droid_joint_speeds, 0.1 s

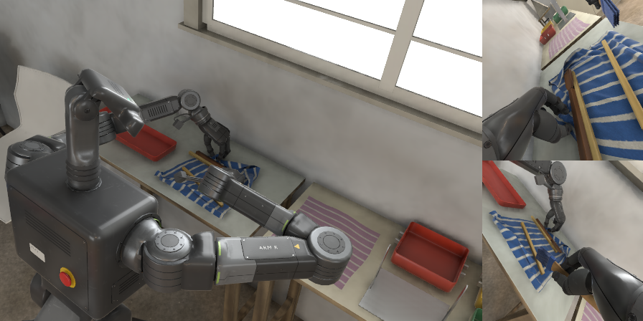R joints 93 50 -83 142 44 -80 71, 420 -101 873, 18 3 -98, 91 38 17, 0, tips 30 49 120, 24 59 127, 7 44 122, -10 43 56, -22 42 51. L joints 77 24 -58 65 89 -71 -52, 627 85 796, 8 -3 -100, -16 99 -5, 12, tips 15 -29 125, 24 -57 126, 6 -56 125, -10 -41 66, -21 -40 59. Torso joints 179. Base. Camera -319 -608 1757, 65 41 -64, 58 -81 7

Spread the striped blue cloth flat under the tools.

[0.00, 0.00, 0.00, 0.00, 0.00, -0.01, 0.00, 1.00, 0.000, 0.000, 0.000, 0.000, 0.000, 0.000, 0.000, 0.000, 0.000, 0.000, 0.000, 0.000, 0.000, 0.000, 0.000, 0.02, 0.01, 0.01, 0.01, 0.01, -0.02, 0.01, 1.00, -0.007, -0.009, 0.009, 0.001, 0.016, 0.001, 0.000, 0.016, 0.000, 0.000, 0.000, 0.000, 0.000, 0.000, 0.000, 0.000, 0.000, 0.000, 0.00]
